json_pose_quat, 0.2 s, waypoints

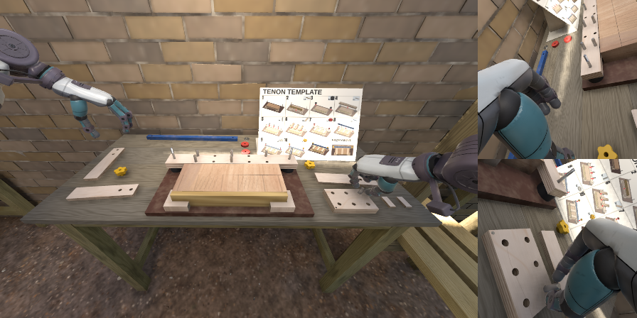R 671 -323 51, 29 -21 -93, 73 68 7, 6, tips 22 39 153, 24 76 155, 9 54 93. L 690 529 175, 1 0 -100, -57 82 0, 68, tips 21 -14 153, 29 -102 155, 6 -102 155. Camera 263 13 426, 79 12 -60, 15 -99 0
{"right": {"position": [0.671, -0.323, 0.051], "rotation": [0.177, 0.395, 0.900, -0.039], "gripper": 0.006, "thumb": [0.022, 0.039, 0.153], "index": [0.024, 0.076, 0.155], "middle": [0.009, 0.054, 0.093]}, "left": {"position": [0.690, 0.529, 0.175], "rotation": [0.003, -0.300, 0.954, 0.002], "gripper": 0.068, "thumb": [0.021, -0.014, 0.153], "index": [0.029, -0.102, 0.155], "middle": [0.006, -0.102, 0.155]}}

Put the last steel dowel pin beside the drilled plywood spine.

{"right": {"gripper": 0.001, "thumb": [0.021, 0.043, 0.153], "index": [0.024, 0.072, 0.155]}, "left": {"thumb": [0.021, -0.013, 0.153]}}
